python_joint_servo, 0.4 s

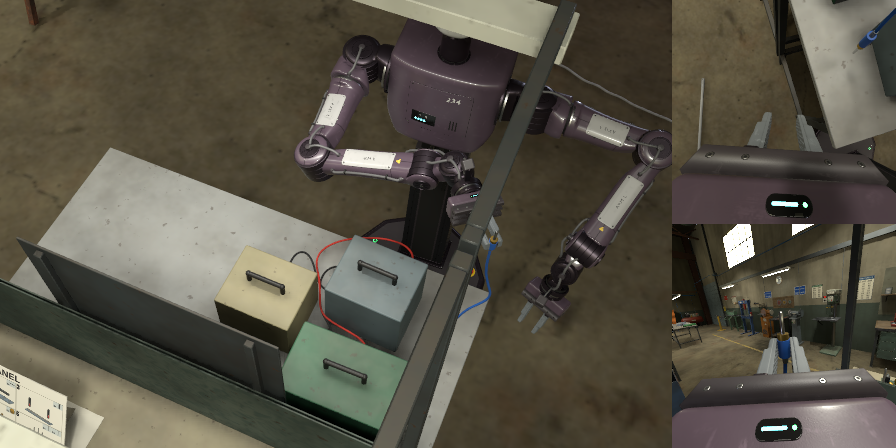R joints 78 6 -71 102 5 -57 64, 539 227 644, 80 58 10, 59 -81 0, 17. L joints 93 90 -122 111 -39 -7 80, 431 387 155, 37 -17 -91, -42 -91 0, 35. Torso joints 876. Base. Camera 1442 221 2046, -50 -19 -85, -36 93 0
right.servo_j([1.356, 0.097, -1.233, 1.788, 0.081, -0.994, 1.125])
right.gripper.move(0.017)
left.servo_j([1.629, 1.576, -2.132, 1.943, -0.675, -0.116, 1.400])
left.gripper.move(0.035)
torso.move(0.876)
base.move(0.000, 0.000, 0.000)

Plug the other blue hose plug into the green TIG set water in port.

right.servo_j([1.375, 0.112, -1.233, 1.643, 0.105, -0.807, 1.132])
right.gripper.move(0.000)
left.servo_j([1.632, 1.579, -2.129, 1.946, -0.680, -0.116, 1.400])
torso.move(0.875)
